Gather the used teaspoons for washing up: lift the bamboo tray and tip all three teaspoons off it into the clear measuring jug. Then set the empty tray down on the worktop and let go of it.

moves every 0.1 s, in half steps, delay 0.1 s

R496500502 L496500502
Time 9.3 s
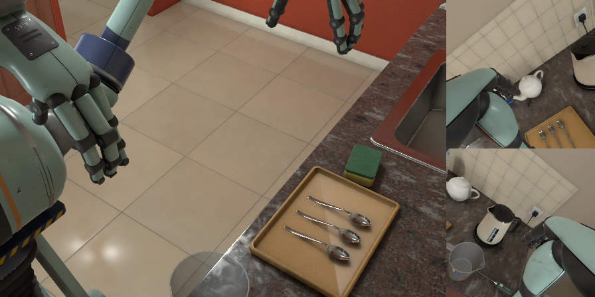C542 R462587348499600500581500442096t515488623i521606624m504606625r487607622e403567298 L532589410500600500418500557096t515512623i521394624m504394625r487393622e471587481

R498498500 L496508504t500498500i500501500m500501500r500502500
R498498496500502500500e501506490 L497522506t500493502i500504501m500502500r500505500
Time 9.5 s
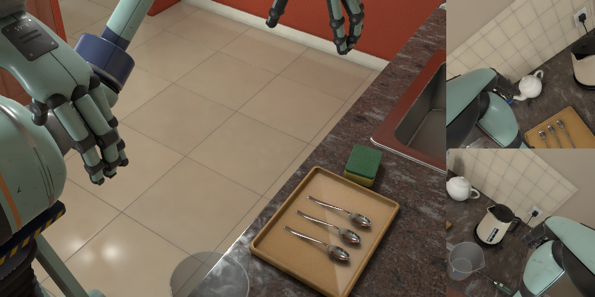C542 R462587348499600500581500442096t515488623i521606624m504606625r487607622e403567298 L532589410500600500418500557096t515512623i521394624m504394625r487393622e471587482

R499498490500504500500e493502491 L497542510t500499500i500501500r500501500
R501498486500504500500e493502489 L497558516t500498501i500503501m500504500r500503500
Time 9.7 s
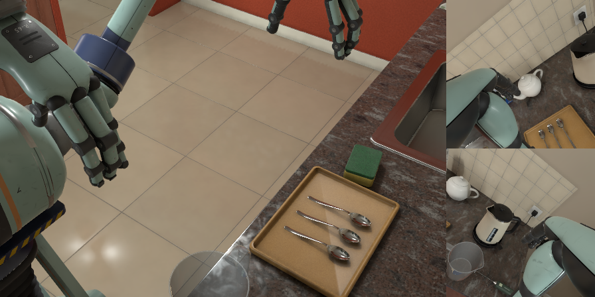C542 R462587347499600500581500441096t515488623i521606624m504606625r487607622e403567298 L532592410500600500418500557096t515508624i521397625m504395625r488397622e471588483

R502498480500506500500e491502487 L497568518t500496500i500505500m500505500r500505500
R502498476500508498500e485498487 L497574518t500494500i500507500m500505500
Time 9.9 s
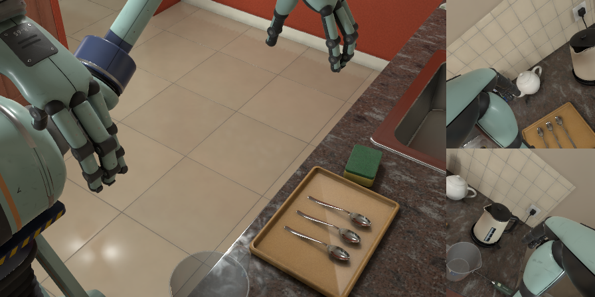C542 R462587345499600500580501440096t515488623i521606624m504606625r487607622e401566297 L532599412500600500418500557096t515508624i521398625m504397625r488397622e472593486

R502498470500510498500e481496488 L497578518t500495500i500505500m500505500r500505500
R501498466500512500500e479496488 L495578518t500496500i500505500m500505500r500505500
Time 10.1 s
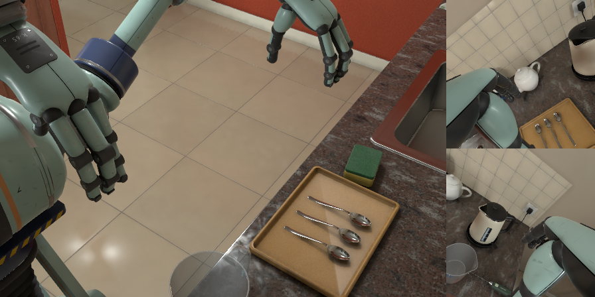C542 R463587342500600500578500437096t515488623i521606624m504606625r487607622e398565297 L532607413500600500418500557086t515503624i521404625m504401625r488401622e474601489

R501498460500512500500e487502485 L495582518t500495500i500506500m500507500r500508500
R501498460500512500500e496508480 L493586519t500494500i500506500r500505500
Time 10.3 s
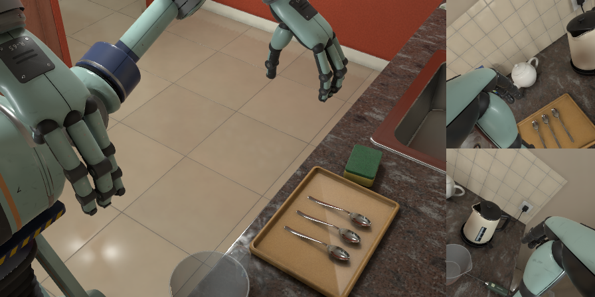C542 R463587338499600500575500433096t515488623i521606624m504606625r487607622e394563296 L532616415500600500418500558081t515501624i521406625m504404625r488405622e477610492

R501500458500512500500 L493588519t500493500i500506500m500507500r500506500
R499498460500512500500 L495586514i500506500r500505500e556626469
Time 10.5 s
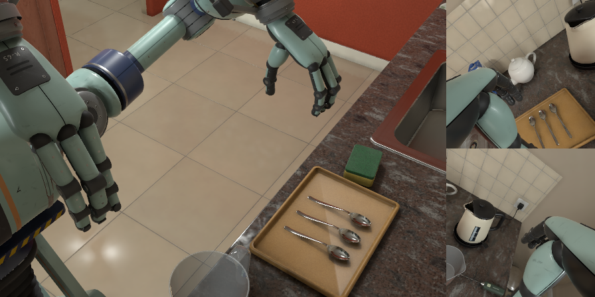C542 R463587334499600500572501430096t515488623i521606624m504606625r487607622e392563295 L531625416500600500418500558073t515497624i521410625m504408625r488409622e482622493

R499500460500512500500 L497588510t500493500i500506500m500507500r500507500e537618467
R497498458498514500500 L497592512t500495500i500505500e505594484
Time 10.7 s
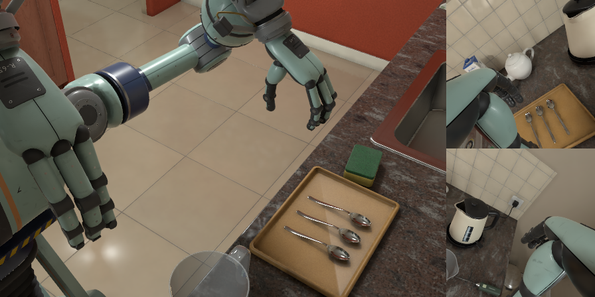C542 R464587329499600500569501427096t515488623i521606624m504606625r487607622e391564293 L532634417500600499418501557066t515494624i521414625m504412625r488413622e489640488

R493498458498514498500e497504484 L495594514t500494500i500505500m500507500r500506500e482576499
R491500463500512498500e495508484 L493596513502502500500t500492500i500505500m500508500r500505500e470568506
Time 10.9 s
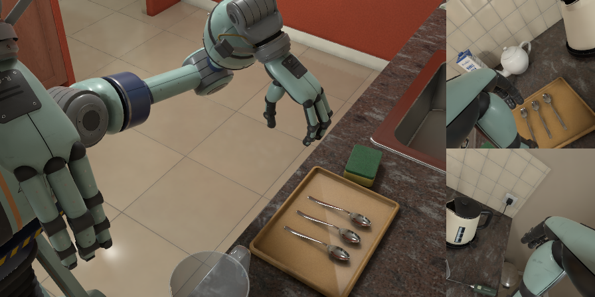C542 R464587323499600500564500423096t515488623i521606624m504606625r487607622e389564291 L532646418500600499418500557057t515489624i521418625m504417625r488417622e489658485

R491496465500510500500 L495596510t500490500i500505500m500510500r500505500e464564507
R493498466500510500500 L498598506t500496500i500505500m500505500r500505500e458558507
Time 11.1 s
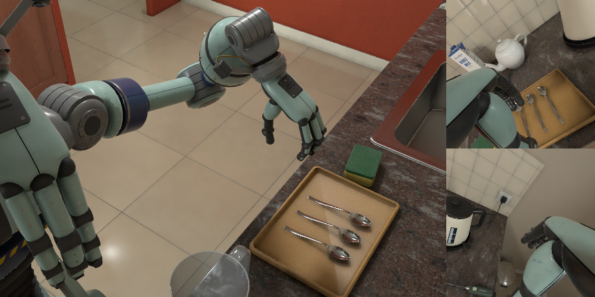C542 R463587320500600500561500421096t515488623i521606624m504606625r487607622e387564290 L531654419500600500418500558049t515485624i521421625m504421625r488420622e487663485

R496500470500510500500 L500594504t500497500i500505500m500505500r500505500e457546512
R496500476500508500500 L498582504t499500500i500502500m500501500r500505500e462536507
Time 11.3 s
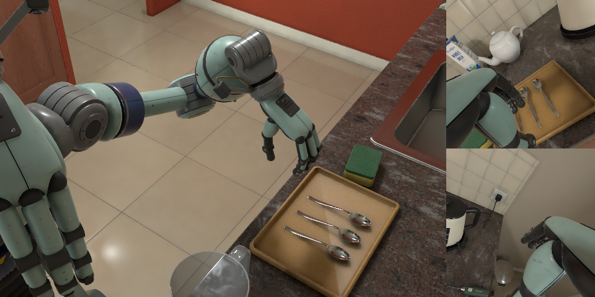C542 R462587317500600500558500419096t515488623i521606624m504606625r487607622e386565289 L532665419500600500418500558043t515482624i521424625m504425625r488423622e482671486

R493498483500506500500 L497568506t500490498i500505499m500503499
R493496491 L496556504t499500500i500501500m500501500r500501500
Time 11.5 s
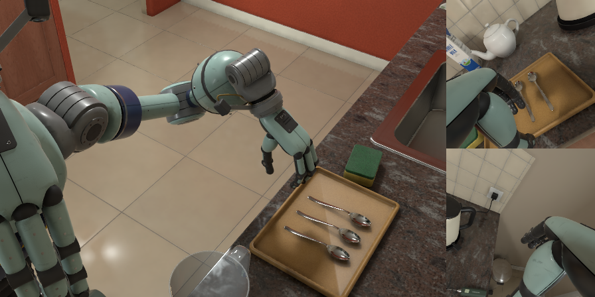C542 R462587314499600500556501417096t515488623i521606624m504606625r487607622e386565288 L532673420500600500418500558040t515481624i521426625m504427625r488426622e476677487

R496498496498502500500 L496540502t500499500r500501500
R498500498 L496520500t501492499i500505500m500503500
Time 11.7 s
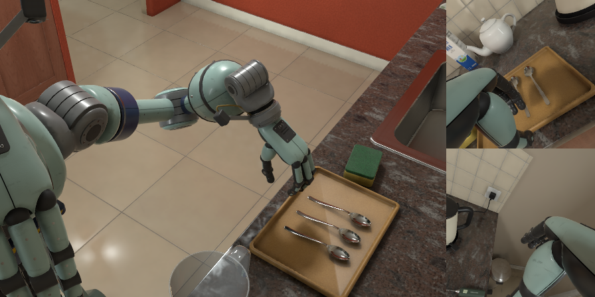C542 R462587313499600500555500417096t515488623i521606624m504606625r487607622e385565287 L531679420500600500419500558036t515478624i521427625m504428625r488426622e473681486

Lt501500500i500500501m499500500
Li500499500m500499500
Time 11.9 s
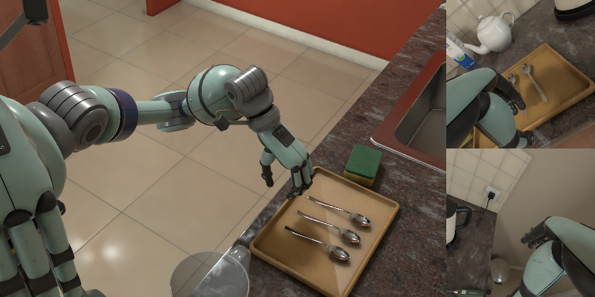C542 R462587313499600499555500416096t515488623i521606624m504606625r487607622e385565287 L531681420500600500419500558029t515474623i521430625m504429625r488427622e471683486

hold
Lt499502501
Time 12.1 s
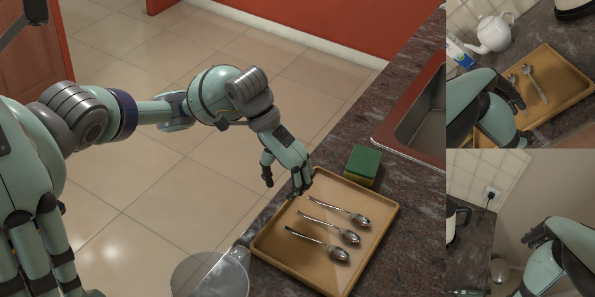C542 R462587312499600499555500416096t515488623i521606624m504606625r487607622e385565287 L531680420500600500419500558035t516477624i521428625m504428625r488427622e471683486

hold
R494498504 L496496504
R495498506
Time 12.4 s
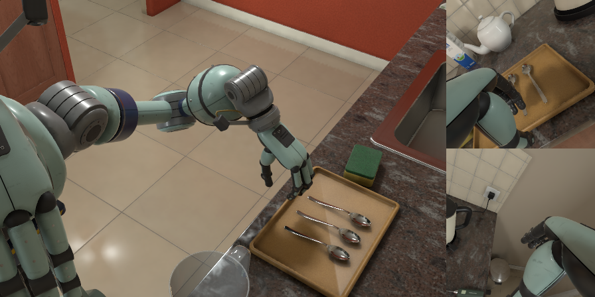C542 R462587313499600499555500416096t515488623i521606624m504606625r487607622e385565287 L531680420500600500418500558037t515479625i521427625m504427625r488427622e471683486

hold
L496498502
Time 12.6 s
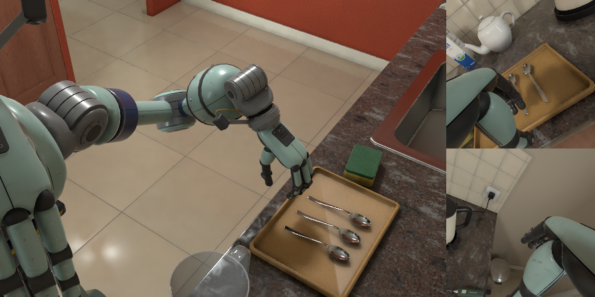C542 R462587313499600499555500416096t515488623i521606624m504606625r487607622e385565288 L531680420500600500418500558036t515479625i521427625m504427625r488427622e471683486

hold
L498500502
L501516508
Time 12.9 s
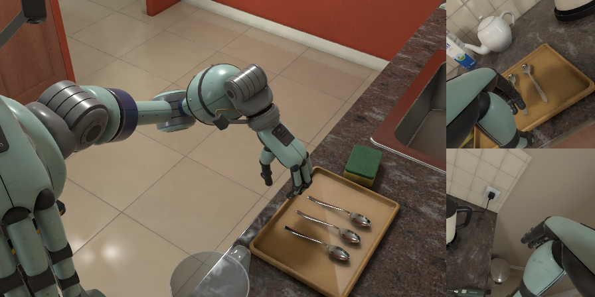C542 R462587313499600499555500416096t515488623i521606624m504606625r487607622e385565288 L531680420500600500418500558036t515479625i521427625m504427625r488427622e471683486

L505536514
L507542515500502500500
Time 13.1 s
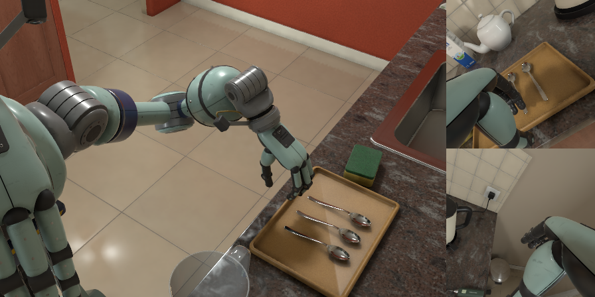C542 R462587313499600499555500416096t515488623i521606624m504606625r487607622e385565288 L532682421500600500419500558036t515479625i521427625m504427625r488427622e470684486

L505536514
L501526508500502500500
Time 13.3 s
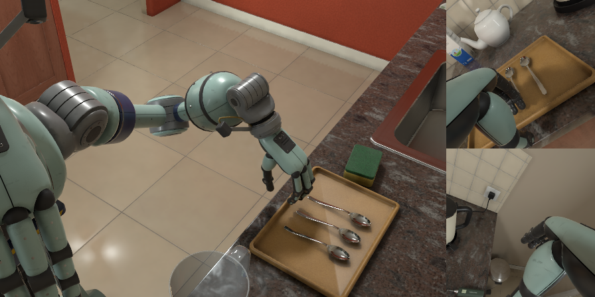C542 R461587313499600499555500416096t515488623i521606624m504606625r487607622e385565288 L533687422500600500419500559036t515479625i521427625m504427625r488427622e467687486

L495518506
L483510511498504498500
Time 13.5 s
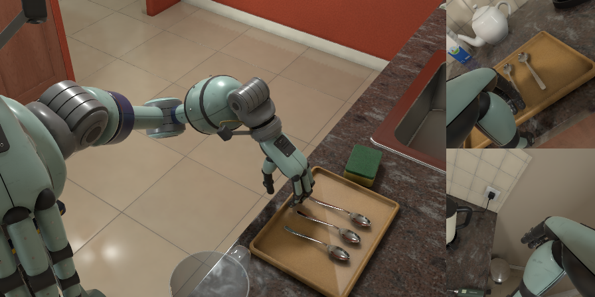C542 R462587313499600499555500416096t515488623i521606624m504606625r487607622e385565288 L533690423500600500419500559036t515479625i521427625m504427625r488427622e465688486

L472504520496504494500
R496498502 L462502527493504491500i500501500
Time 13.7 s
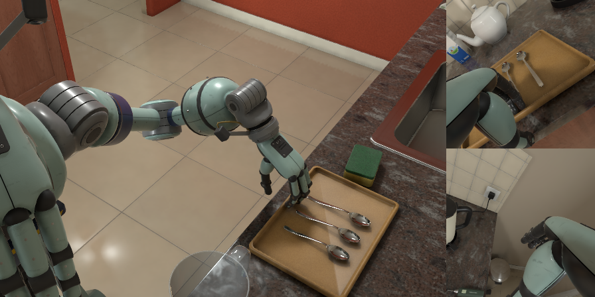C542 R462587313499600499555500416096t515488623i521606624m504606625r487607622e385565288 L531691424501600499420501560037t515479625i521426625m504427625r488427622e463690485

L456504532489504485500m500501500
L454506532482502479500i500502500
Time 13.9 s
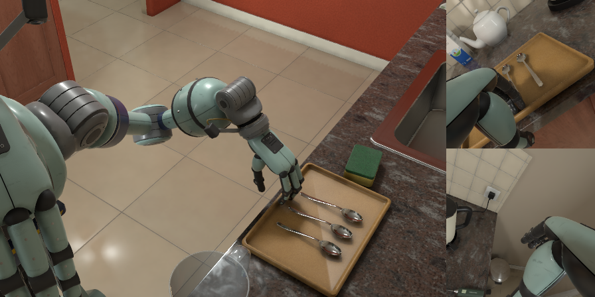C542 R462587313499600499555500416096t515488623i521606624m504606625r487607622e385565288 L528691427505600496421507561037t515479625i521426625m504427625r488427622e457693485

L453508534480502476500
L456510532478502474500m500501500
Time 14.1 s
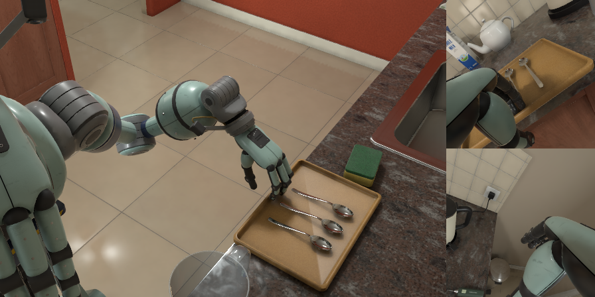C542 R461587313499600499555500416096t515488623i521606624m504606625r487607622e385565288 L523692430514598489422517561037t515479625i521426625m504427625r488427622e446699482

L462512527478502472500i500502500
L470512523478500472500i500503500m500501500
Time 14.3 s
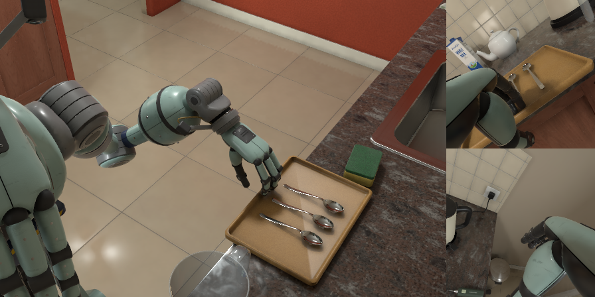C542 R461587313499600499555500416096t515488623i521606624m504606625r487607622e385565288 L519692433524595481425530559037t515479625i521426625m504427625r488427622e434705478

L477510516478500472500
L489510509478498472500
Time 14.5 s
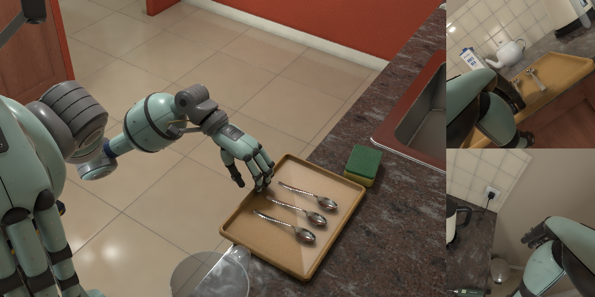C542 R461587313499600499555500416096t515488623i521606624m504606625r487607622e385565288 L517693434533591474429542556036t515479625i521427626m504427625r488427622e423709471

L496508504478496472500
L500506502477494470500
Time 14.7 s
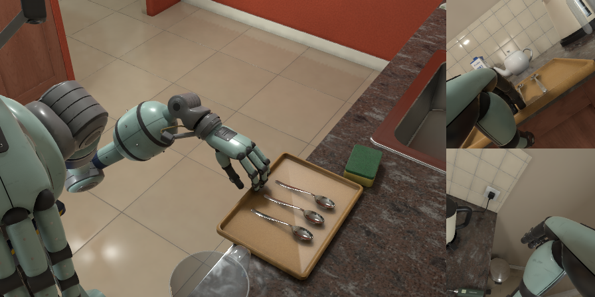C542 R461587313499600499555500416096t515488623i521606624m504606625r487607622e385565288 L517694435543584467434554552036t515479625i521428626m504428625r488427622e416712464

L502506502477494470500
L502506500477494470500i501500500e484522431
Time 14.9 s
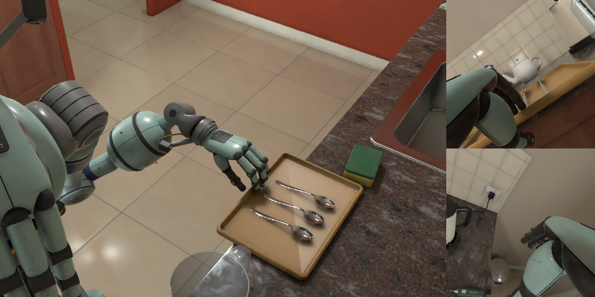C542 R462587313499600499555500416096t515488623i521606624m504606625r487607622e385565288 L517694434553576462439565545035t515479625i521429625m504428625r488427622e411715456

L502508498478492472500t500499500i500499500m500501500r500501500e481514445
L504510498480490472500e480508453
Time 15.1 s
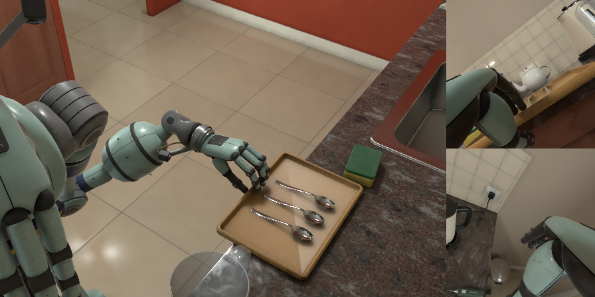C542 R462587313499600499555500416096t515488623i521606624m504606625r487607622e385565288 L518694434562566457446575538035t515479625i521429625m504428625r488427622e408717448

L504508498482490471500e486506457
L502506500486494479500e487496493
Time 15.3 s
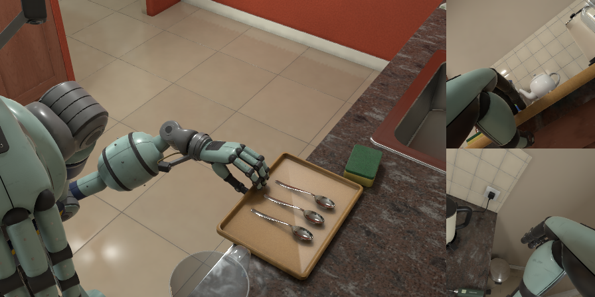C542 R461587313499600499555500416096t515488623i521606624m504606625r487607622e385565288 L519695433570556455453583531035t515478625i521428625m504429625r488428622e404717443

Le485482541
Le484472572
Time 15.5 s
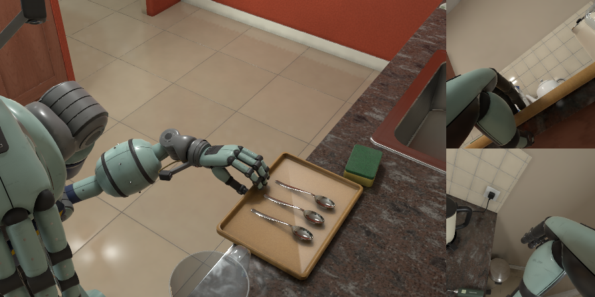C542 R462587313499600499555500416096t515488623i521606624m504606625r487607622e385565288 L520695433574549454458587526034t515478625i521428625m504429625r488428622e401717441

Le488468577
Le492468575
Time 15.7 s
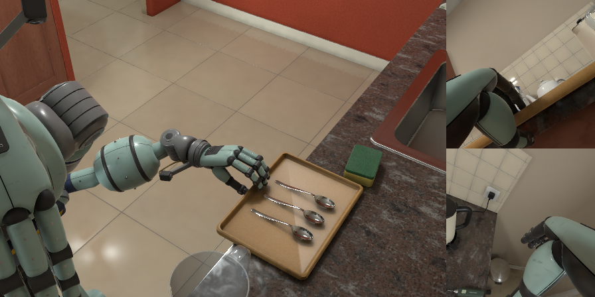C542 R462587313499600499555500416096t515488623i521606624m504606625r487607622e385565288 L520695433574549454458587526034t515478625i521428625m504429625r488428622e398713448

Le498466574
Le502464572
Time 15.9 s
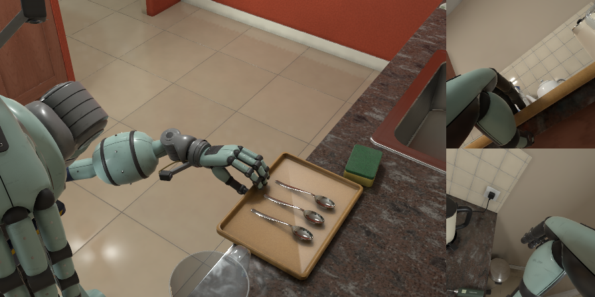C542 R461587313499600499555500416096t515488623i521606624m504606625r487607622e385565288 L520695433574550454458587526034t515478625i521428625m504429625r488428622e396710455

L498498502e508464568
Le511464563
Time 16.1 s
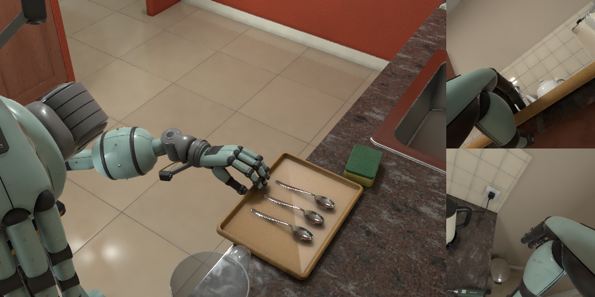C542 R462587313499600499555500416096t515488623i521606624m504606625r487607622e385565288 L520695433574550454458587526034t515478625i521428625m504429625r488428622e394706462

Le515466561
L498502502500500498500t500498500i500501500m500501500r500501500e518472553
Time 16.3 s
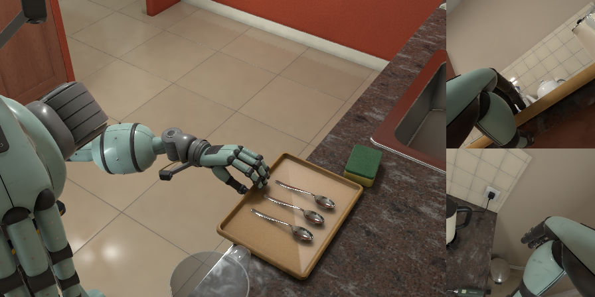C542 R461587313499600499555500416096t515488623i521606624m504606625r487607622e385565288 L520695433574550454458587526034t515478625i521428625m504429625r488428622e394702467

L500504502495498488500i500502500e516514495
L502504500486494477500t500498500i500501500
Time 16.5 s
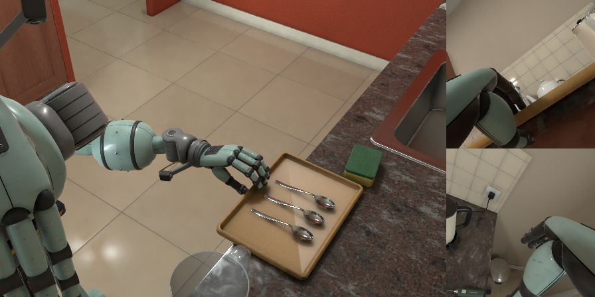C542 R461587313499600499555500416096t515488623i521606624m504606625r487607622e385565288 L520695433574548454459587526033t515477625i521429625m504429625r488429622e394699472

L504504498482492471500t500498499r500503500
L504504496481494469500t501492498i500504499m500502499r500505500e532564405
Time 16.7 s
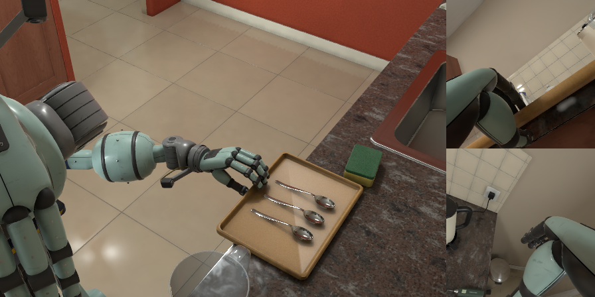C542 R461587313499600499555500416096t515488623i521606624m504606625r487607622e385565288 L520695433580538453467592519031t515476625i521430625m504430625r488429622e393704463

L504504498483496469500t500497500i500503500m500502500r500502500e536546429
L502504500484498471500t500497500i500504500m500504500r500503500e538536445
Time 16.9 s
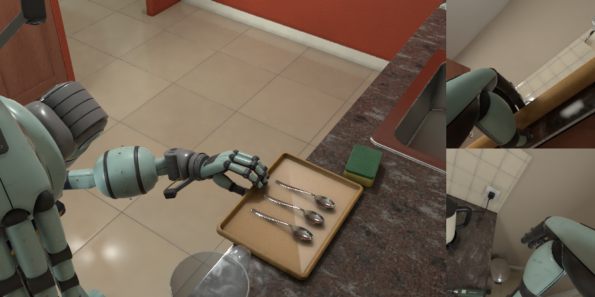C542 R461587313499600500555500416096t515488623i521606624m504606625r487607622e385565288 L521695432584526453478597513026t516472624i521432625m504431625r488433622e395711452

L502502500484498471500t499498501i500503501m500504501r500505500e539530457
L502502498484498473500t500497500i500505500m500505500e539526467
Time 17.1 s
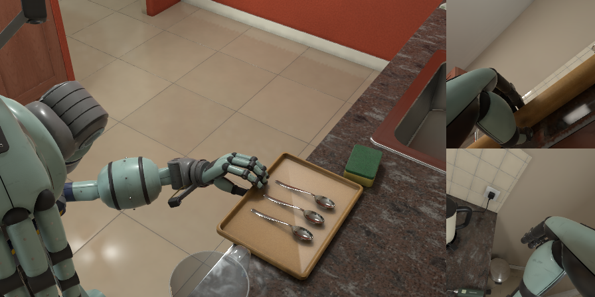C542 R462587313499600499555500416096t515488623i521606624m504606625r487607622e385565288 L521695432587514452488599507023t515471624i521433625m504433625r488434622e398714445

L502500498490498481500t500499500i500503500m500502500
L500500500t501491498i500506499m500503499
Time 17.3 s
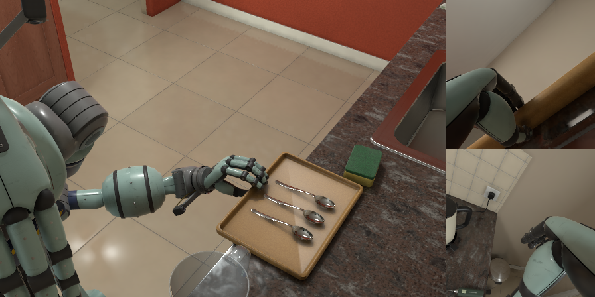C542 R461587313499600499555500416096t515488623i521606624m504606625r487607622e385565288 L522695432588503453497600501018t515469624i521436626m504436625r488437622e401716442

Lt500501500i500501500m500501500
Lt500498500i500502500m500501500r500502500
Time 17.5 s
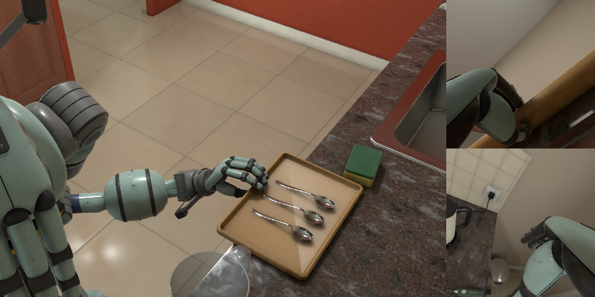C542 R462587313499600499555500416096t515488623i521606624m504606625r487607622e385565288 L522695432588501453499600501013t516466624i521439625m504437625r488438622e402717440

Lt501490497i500507498m500504499r500505500
Lt502476491i499514495m500508497r500505500
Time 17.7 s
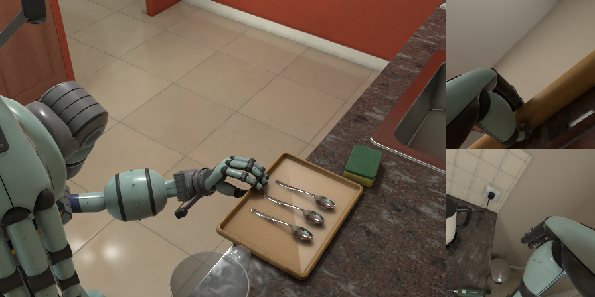C542 R461587313499600499555500416096t515488623i521606624m504606625r487607622e385565288 L522695432588501453499600501013t515466624i521440625m504437625r488439622e402717440

Lt504468484i499518492m500510496r500505498
Lt503472486r500507497
